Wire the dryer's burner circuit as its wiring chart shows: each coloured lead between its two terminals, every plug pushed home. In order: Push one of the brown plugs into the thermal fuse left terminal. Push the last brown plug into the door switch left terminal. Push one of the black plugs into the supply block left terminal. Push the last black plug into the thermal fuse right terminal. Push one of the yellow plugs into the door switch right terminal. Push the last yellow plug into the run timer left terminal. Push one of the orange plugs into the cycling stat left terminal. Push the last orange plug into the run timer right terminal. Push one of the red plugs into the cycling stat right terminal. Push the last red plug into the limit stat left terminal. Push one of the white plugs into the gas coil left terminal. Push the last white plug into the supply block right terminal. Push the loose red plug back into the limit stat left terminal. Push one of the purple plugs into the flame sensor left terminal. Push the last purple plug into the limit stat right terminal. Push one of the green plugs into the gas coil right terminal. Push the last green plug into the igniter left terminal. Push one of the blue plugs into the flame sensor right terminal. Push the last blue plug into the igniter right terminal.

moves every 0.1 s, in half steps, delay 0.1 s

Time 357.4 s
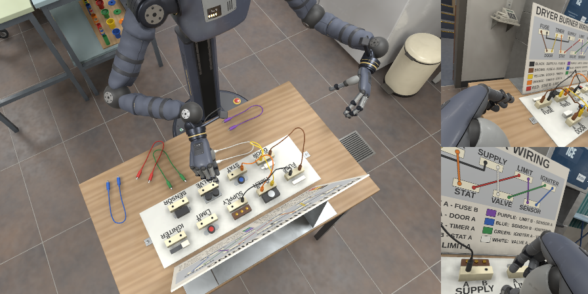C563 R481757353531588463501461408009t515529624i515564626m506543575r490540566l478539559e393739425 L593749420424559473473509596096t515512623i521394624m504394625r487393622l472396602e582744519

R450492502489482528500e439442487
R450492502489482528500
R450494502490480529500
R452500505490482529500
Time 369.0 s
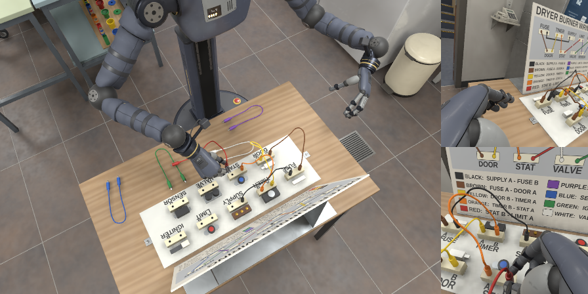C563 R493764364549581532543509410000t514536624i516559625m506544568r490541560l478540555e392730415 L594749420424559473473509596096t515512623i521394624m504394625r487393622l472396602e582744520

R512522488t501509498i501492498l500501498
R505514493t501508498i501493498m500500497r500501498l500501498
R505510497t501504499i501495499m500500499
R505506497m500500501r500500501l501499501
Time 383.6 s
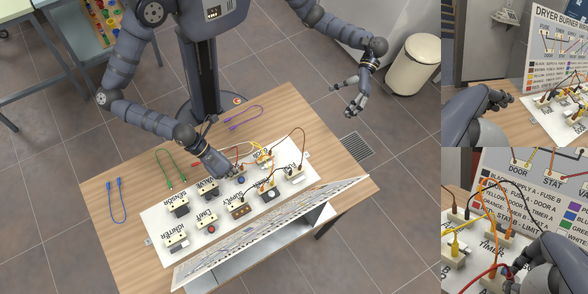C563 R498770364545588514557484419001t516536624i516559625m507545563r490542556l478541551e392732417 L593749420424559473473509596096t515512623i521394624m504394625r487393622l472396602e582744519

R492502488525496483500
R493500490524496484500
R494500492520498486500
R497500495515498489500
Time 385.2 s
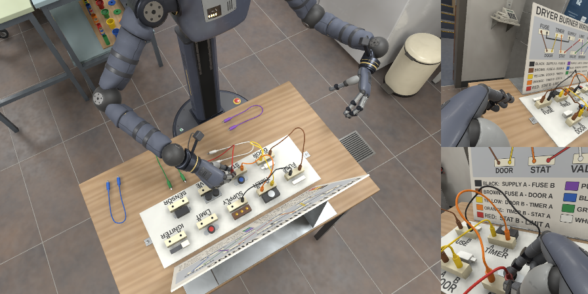C563 R496770362558573536558495418000t515538624i517557626m507545563r490543556l478541551e393730415 L593749420424559473473509596096t515512623i521394624m504394625r487393622l472396602e582744519

R499504498t502512496i501488495r499500500
R499506498t502514495i501486494
R499508498t502515495
R500508500i502487495
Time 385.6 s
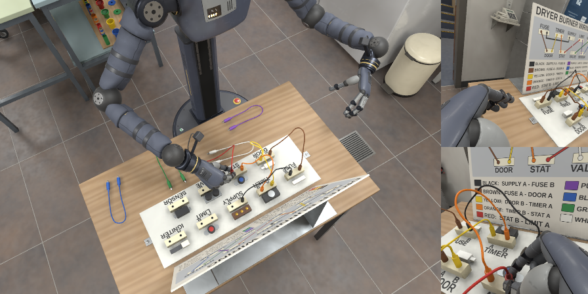C563 R496770362558573536558495418000t515538624i516556625m507545563r490543556l478541551e393731415 L593749420424559473473509596096t515512623i521394624m504394625r487393622l472396602e582744519

R500510500
R498512501
R497514499
R498514501
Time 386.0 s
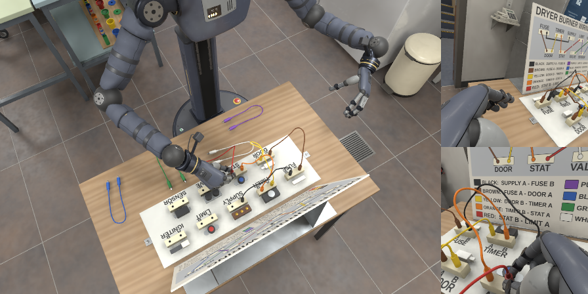C563 R496771362558573536558495418000t517538624i516556625m507545563r489543556l478541551e393731415 L593749420424559473473509596096t515512623i521394624m504394625r487393622l472396602e582744519

hold
hold
hold
R501512502
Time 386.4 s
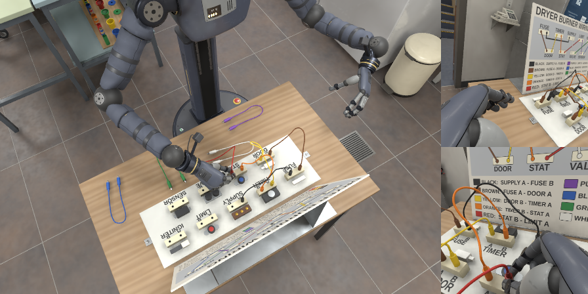C563 R496771361558573536557494418000t517538624i516556625m507545563r489543556l478541551e393731415 L593749420424559473473509596096t515512623i521394624m504394625r487393622l472396602e582744519

R501514502
R499514503t498514495
R499514503
R499514503
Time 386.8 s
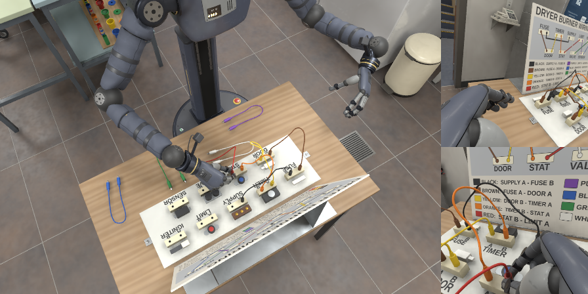C563 R496772361558573536557494418000t518538624i516556625m507545563r489543556l478541551e393732415 L593749420424559473473509596096t515512623i521394624m504394625r487393622l472396602e582744519

hold
hold
R499516503
R499518503
hold
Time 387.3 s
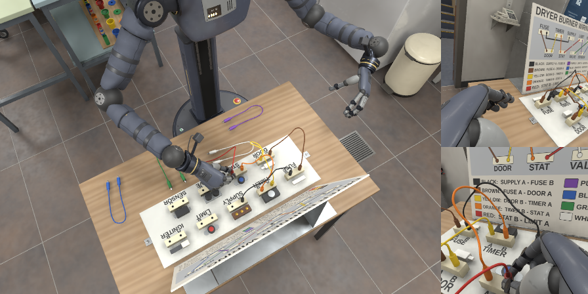C563 R496772361558573536557494418000t518538624i516556625m507545563r489543556l478541551e394732415 L593749420424559473473509596096t515512623i521394624m504394625r487393622l472396602e582744519

Rt497514495
hold
hold
R499508503
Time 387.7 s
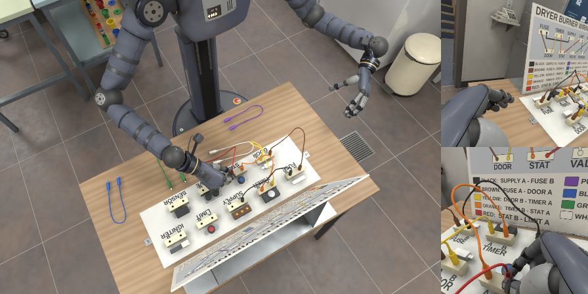C563 R496773361558573536557494418000t517538624i516556625m507545563r489543556l478541551e394732415 L593749420424559473473509596096t515512623i521394624m504394625r487393622l472396602e582744519

R499504503
R501502502
R501500502
R501496502
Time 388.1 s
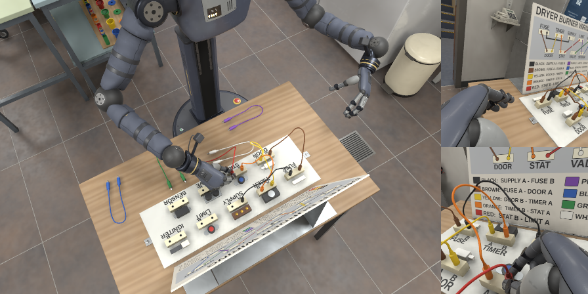C563 R496772362558573536558495418000t516538624i516556625m507545563r489543556l478541551e393732415 L593749420424559473473509596096t515512623i521394624m504394625r487393622l472396602e582744519

R501494502
hold
Rt499514495i503485494
hold
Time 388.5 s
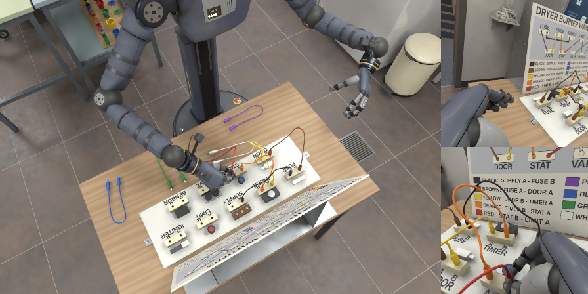C563 R496772362558573536558495418000t515538624i516556625m507545563r489543556l478541551e393731415 L593749419424559473473509596096t515512623i521394624m504394625r487393622l472396602e582744519

hold
R500496500t500507498i501492498
Rt501500500i499500500
Rt501499500i499502500
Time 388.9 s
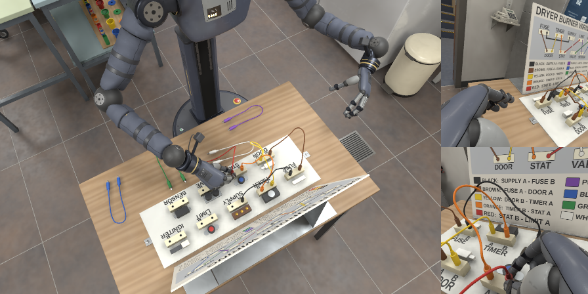C563 R496772362558573536558495418000t514537624i516557626m507545563r489543556l478541551e393731415 L593749419424559473473509596096t515512623i521394624m504394625r487393622l472396602e582744519

Rt501498500i500503500
Rt501497500i500504500
Rt500493500i499506500m500500502r500499502l500499502
Rm500500504r501497503l500499504
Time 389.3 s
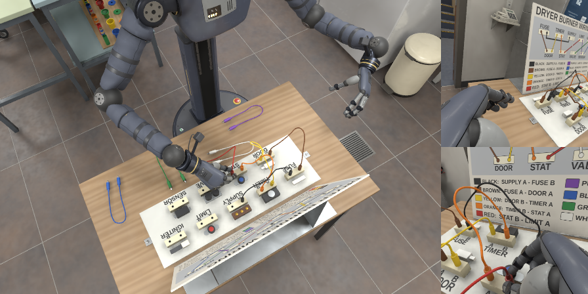C563 R496771362558573536558495418007t515532624i516563626m507545564r490542557l478541552e393731415 L593749420424559473473509596096t515512623i521394624m504394625r487393622l472396602e582744519

Rm500499504r500498506l500499503
Rm499499507r500499504l501499505
Rm499500504l501499504
Rm499501504r500500502l501499504
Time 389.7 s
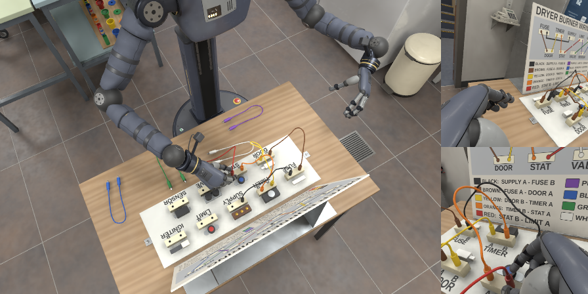C563 R496771362558573536558495418010t514529624i515565626m506544570r490540562l478539557e393731415 L593749420424559473473509596096t515512623i521394624m504394625r487393622l472396602e582744519

Rm500500502r500500502
Rm500500502r500500502
Rm500500502r500500502
Rm500500502r500500502
R497498499r500500502
R495492498
R491486495
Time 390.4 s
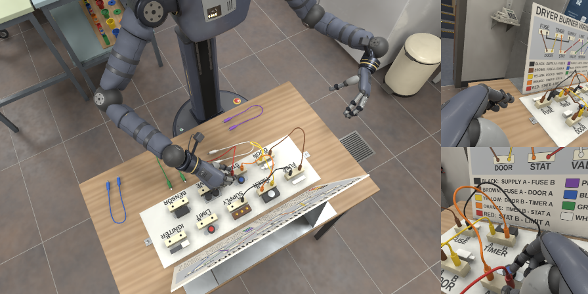C563 R496771362558573536558495418010t514529624i515565626m506544574r490540566l479539559e393731415 L593749420424559473473509596096t515512623i521394624m504394625r487393622l472396602e582744519

R486480493
R482476491
R482476491
R482478495496502506500
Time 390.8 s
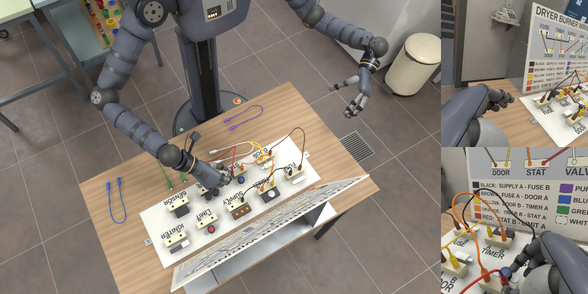C563 R493767360558573536558495418010t514529624i515565626m506544574r490540566l479539559e390728414 L593749420424559473473509596096t515512623i521394624m504394625r487393622l472396602e582744519

R474480501491504518500e471460490
R469482508488504526500
R466484512485504529500
R468486511483504530500
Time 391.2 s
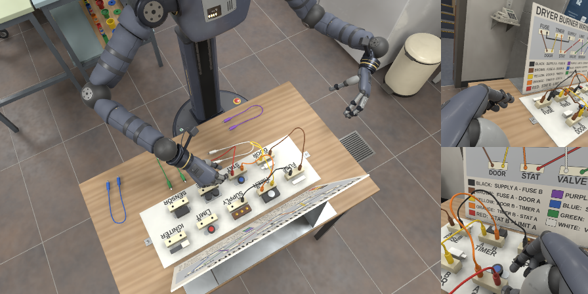C563 R487763360548583530556497417010t514529624i515565626m506544574r490540566l479539559e384720413 L593749420424559473473509596096t515512623i521394624m504394625r487393622l472396602e582744519

R468486511483504530500
R470486512485506529500
R473490513486506531500
R477496511486504531500
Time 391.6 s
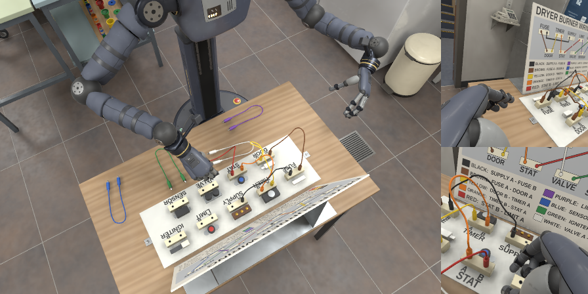C563 R479761362529594517553499415010t514529624i515565626m506544574r490540566l479539559e381715412 L593749420424559473473509596096t515512623i521394624m504394625r487393622l472396602e582744519

R483500510483504530500
R486504513483504530500
R488504512484506532500
R488504512486506531500
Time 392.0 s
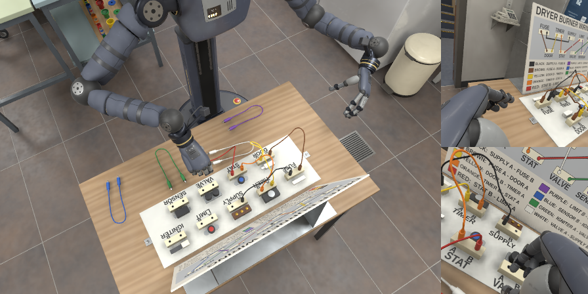C563 R475761364508600505550501413010t514529624i515565626m506544574r490540566l479539559e383716411 L593749420424559473473509596096t515512623i521394624m504394625r487393622l472396602e582744519

R487506515485504529500
R487508515483504530500
R487508515484506532500
R487506515484506532500
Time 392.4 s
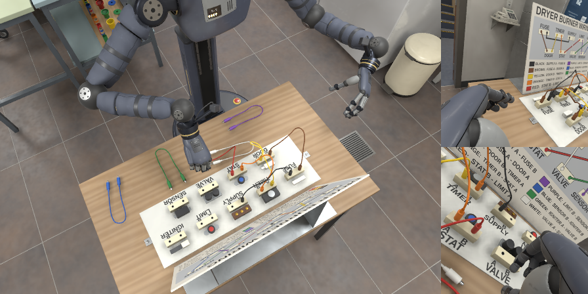C563 R471763367485599494546501411010t514529624i515565626m506544574r490540566l479539559e388721409 L593749420424559473473509596096t515512623i521394624m504394625r487393622l472396602e582744519

R487506515486504531500
R489510514485504529500
R491514513483506530500
R493520514484506532500
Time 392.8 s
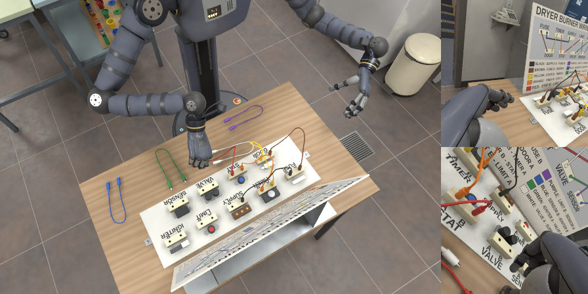C563 R467764370464592484542501409010t514529624i515565626m506544574r490540566l479539559e395726408 L593749420424559473473509596096t515512623i521394624m504394625r487393622l472396602e582744519

R499524516484506532500
R503528516486504531500
R505528515485504529500e547524495
R502528514483506530500
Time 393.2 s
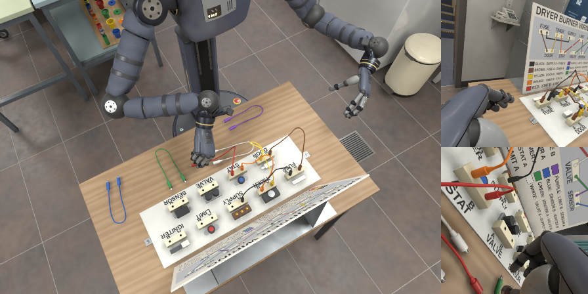C563 R467769373441577475538499408010t514529624i515565626m506544574r490540566l479539559e405732407 L593749420424559473473509596096t515512623i521394624m504394625r487393622l472396602e582744519

R502528513483506530500e547534511
R502526513486504527500e536540525
R501524511491502518500
R497522508496502511500
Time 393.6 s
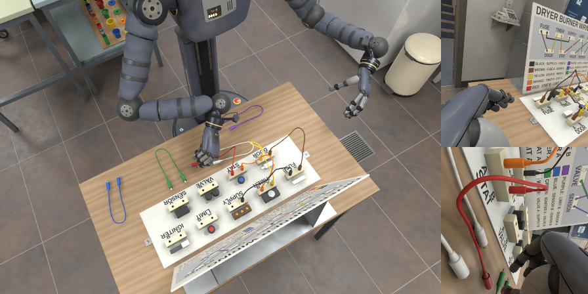C563 R467774375427562470535497407010t514529624i515565626m506544574r490540566l479539559e413739411 L594749420424559473473509596096t515512623i521394624m504394625r487393622l472396602e582744519

R497518504498500505500
R498514501497500504500
R500510500
R501506502
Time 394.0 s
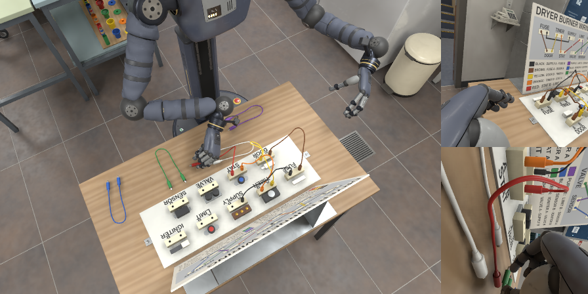C563 R466777376425559470535496406010t514529624i515565626m506544574r490540566l479539559e414740412 L593749420424559473473509596096t515512623i521394624m504394625r487393622l472396602e582744519

hold
hold
hold
R498506501
R498510501
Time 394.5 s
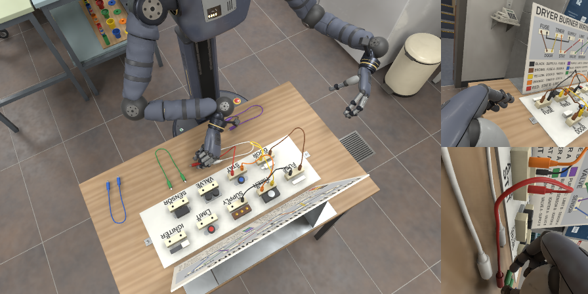C563 R466778376425559470535496406010t514529624i515565626m506544574r490540566l479539559e414740412 L593749420424559473473509596096t515512623i521394624m504394625r487393622l472396602e582744519

R498514501
R496514502
R496512502
R498510501
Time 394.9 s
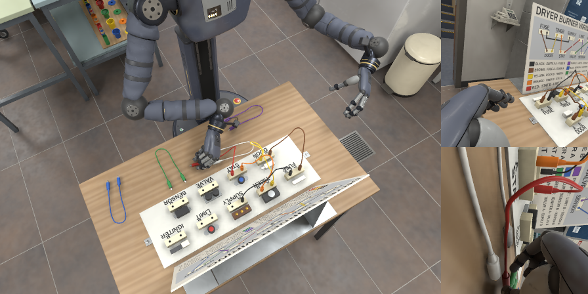C563 R465781376425559470535496406010t514529624i515565626m506544574r490540566l479539559e413741413 L593749420424559473473509596096t515512623i521394624m504394625r487393622l472396602e582744519

R500506500501500502500
Rt501500500
R499502498500500500500t502500500
Rt503500500
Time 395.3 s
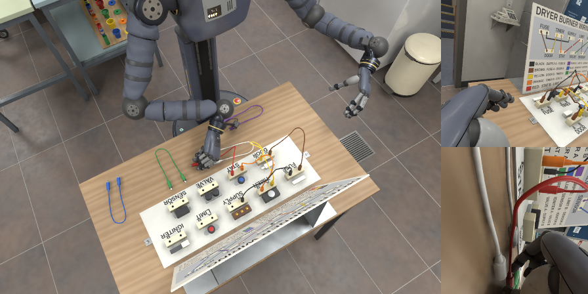C563 R466781376425559470535497406010t513529624i515564625m506544574r490540566l479539559e414741413 L593749420424559473473509596096t515512623i521394624m504394625r487393622l472396602e582744519

R498502501t502505500i500495500
Ri501495500
Rt502505500i501494500
Rt502505500i501493500
Rt501505500i501493500
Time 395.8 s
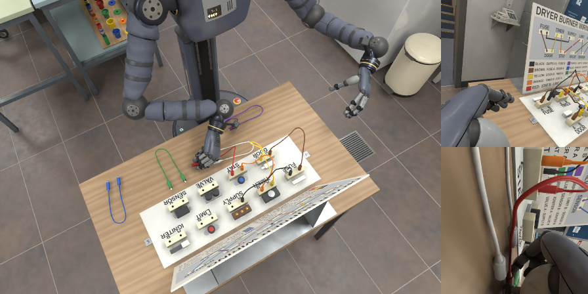C563 R466781376425559470535496406004t514533624i515561626m506544574r490540566l479539559e414741413 L593749420424559473473509596096t515512623i521394624m504394625r487393622l472396602e582744519

Rt501505500i501491499
Ri501491499
Rt502504498i502490497r500500499
Rt502509497i502487495m500500497r500500497l500500498
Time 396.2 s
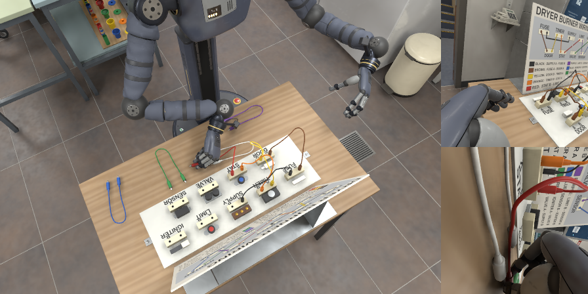C563 R466781376425559470535496406001t514535625i516557627m506544574r490540566l479539559e414741413 L593749420424559473473509596096t515512623i521394624m504394625r487393622l472396602e582744519

Rt503511496i502489496l501500497
R498504501t502511497i501492497m500500497r500500497
Ri501493497m500500497r500500497l501501497
Rt503511497i501493497m500500497r500500497
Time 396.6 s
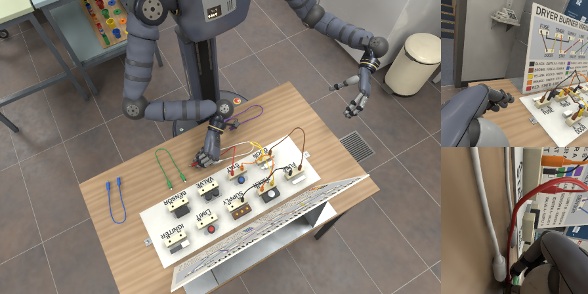C563 R466781376425559470535496406001t513533625i516554626m506544570r490540562l479539556e414741413 L593749420424559473473509596096t515512623i521394624m504394625r487393622l472396602e582744519

hold
Ri501493497m500500497r500501497l500500498
hold
Rt503509498i501494498m500500498r500500498
Rt501504499i500498499m500500501r500500501
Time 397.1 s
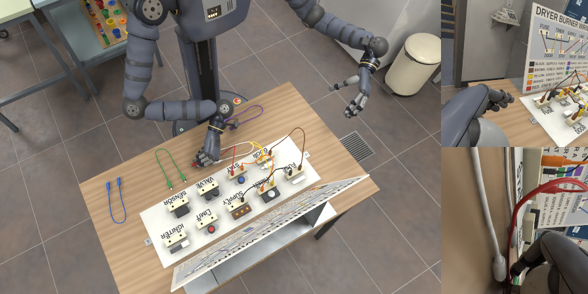C563 R466781376425559470535496406001t513533625i516554626m506544566r490540558l479540553e414741413 L593749420424559473473509596096t515512623i521394624m504394625r487393622l472396602e582744519

Rt500499500i500501500m500500502l500500501
Rt500498500i500502501r500500502
Rt500497500i499504501
Rt500497499i499505500
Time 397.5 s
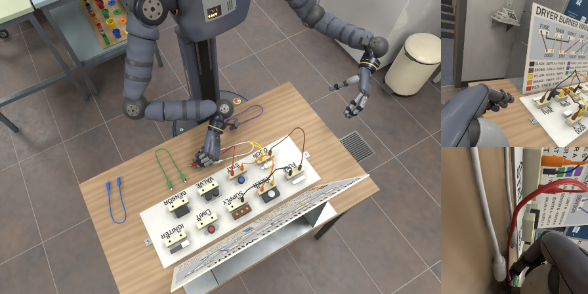C563 R466781376425559470535496406005t513530625i516556627m506544568r490540560l479540554e414741413 L594749420424559473473509596096t515512623i521394624m504394625r487393622l472396602e582744519

Rt501494499i498513499m500500503r500500502l500500502
Rt501497500i498515498m500500504r500500503
Rt501501500i498517497m500500505r500500504
Rt502503500i499511497m500500502l500500502
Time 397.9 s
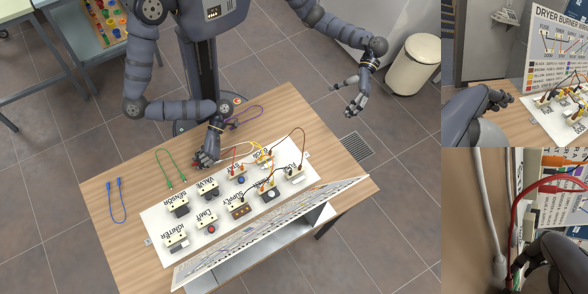C563 R465782376425559470535497406016t512526624i514571624m506544573r490540564l478540556e414741413 L593749420424559473473509596096t515512623i521394624m504394625r487393622l472396602e582744519

Rt503504500i500499500m500500502r500500502
Rt504504500i501493501r500500502l500500502
Ri501492502
Rt505504500l501499502
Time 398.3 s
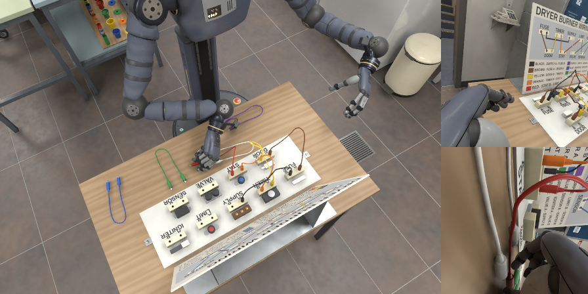C563 R465782376425559470535497406012t513528625i515568625m506544574r490540566l478540558e414741413 L593749420424559473473509596096t515512623i521394624m504394625r487393622l472396602e582744519

Rt503505499i500498499
Rt503508498i501493498m500500498r500500498l501500499
Rt503506498i501495498m500500497r500500497l500500497
Rt503506499i501495499m500500497
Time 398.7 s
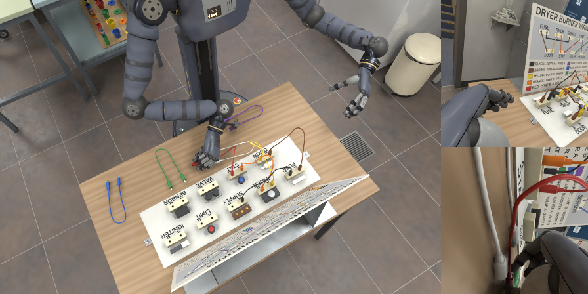C563 R465782376425559470535497406004t514534623i515563624m506544572r490540565l479539558e414741413 L593749420424559473473509596096t515512623i521394624m504394625r487393622l472396602e582744519

Rt502504499i501496499m500500497r500500497l500500497
R500500500i501496499m500500497r500500497
Rt501500500i500499500m500500497l501501498
Ri500502501m500500497r500501497l500501498
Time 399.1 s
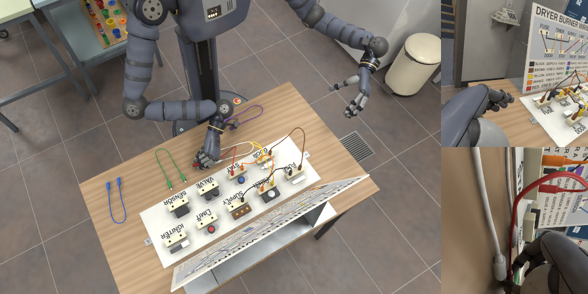C563 R465781376425559470535497406001t514536623i516561624m507544568r491540561l479539555e414741413 L593749420424559473473509596096t515512623i521394624m504394625r487393622l472396602e582744519

Rt501499501m500500499r499501499l500501500
Ri500503501m500500501r499501500l500500501
Rt501496501m500500503r500500502l500500502
R499500498r500500503l500499502
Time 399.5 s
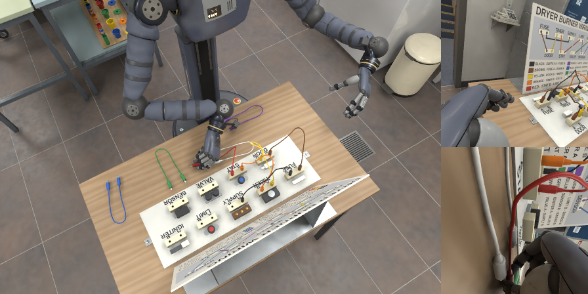C563 R465781376425559470535497406004t514535624i516563625m507544569r490541561l479540555e414741413 L593749420424559473473509596096t515512623i521394624m504394625r487393622l472396602e582744519

R499498498t500495501i499502501m500500503l500499503
R499496498i499502500m500500503r500500502
Rt500497500i499500500m500499504r500499503l500499502
R502500499m499500502r500500502l500500502
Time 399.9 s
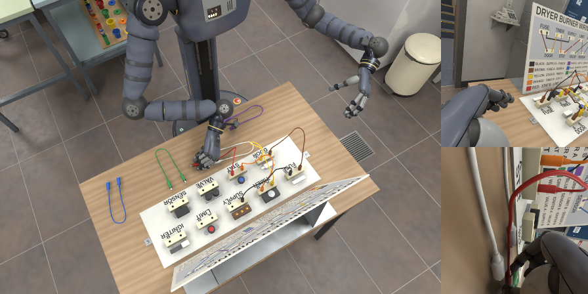C563 R465781376425559470535497406008t514531624i515565625m507543572r490540564l479539558e414741413 L593749420424559473473509596096t515512623i521394624m504394625r487393622l472396602e582744519

Rm499500502r500500502
R500504500
Rm500500501
hold
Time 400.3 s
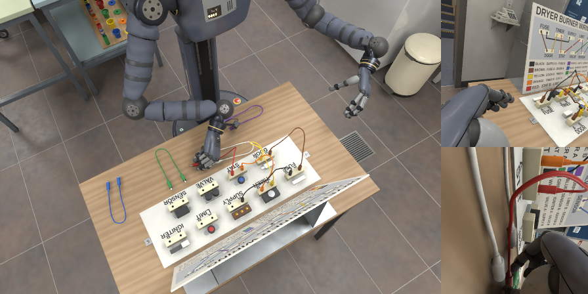C563 R465781376425559470535497406009t514530624i515565625m506543574r490540566l478539559e414741413 L593749420424559473473509596096t515512623i521394624m504394625r487393622l472396602e582744519

Rt501499501
Rt502499501
Rt501501501i500497500
Rt501505500i500495500
hold
Rt502506500i501495500
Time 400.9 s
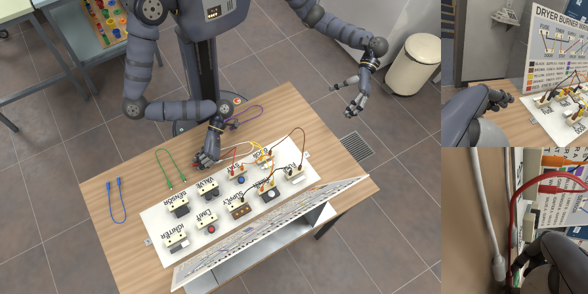C563 R465781376425559470535497406003t514534624i515561626m506543574r490540566l478539559e414741413 L593749420424559473473509596096t515512623i521394624m504394625r487393622l472396602e582744519

R500500500t502505500i501494500
Rt501505500i501494500
Rt501503499i500496499
Rt501507498i501493497m500500498r500500499l501500499
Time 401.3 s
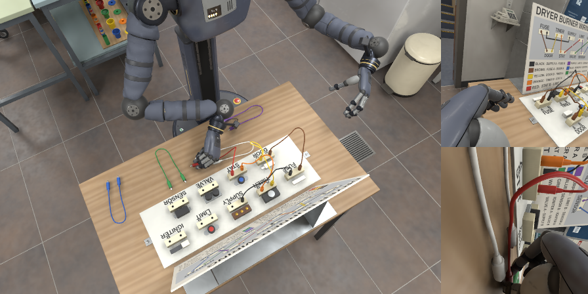C563 R466781376425559470535497406001t514535625i516559627m506543574r490540566l478539559e414741413 L593749420424559473473509596096t515512623i521394624m504394625r487393622l472396602e582744519

Rt501508497i501492496m500500497r500500497l501500497
Rt501505498i501495498m500500497
Rm500500497r500500497
Rm500500497r500500497l500501498
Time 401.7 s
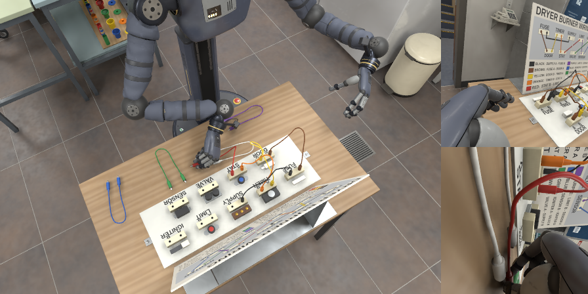C563 R466781376425559470535497406001t514535624i516558625m506544571r490540563l479539557e414741413 L593749420424559473473509596096t515512623i521394624m504394625r487393622l472396602e582744519

Rm500500497r500501498
hold
hold
R500492500
R500484500
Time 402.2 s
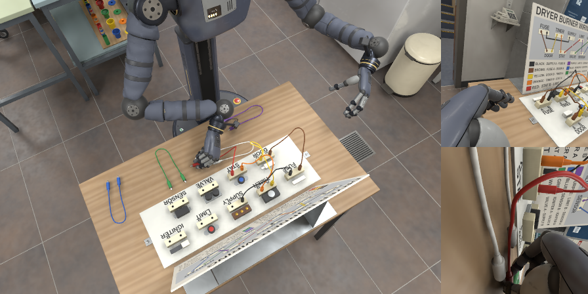C563 R466781376425559470535497406001t514535624i516558625m506544568r490541561l479540555e414741413 L593749420424559473473509596096t515512623i521394624m504394625r487393622l472396602e582744519

R499480498
R499480498e499502503
R500486500
hold
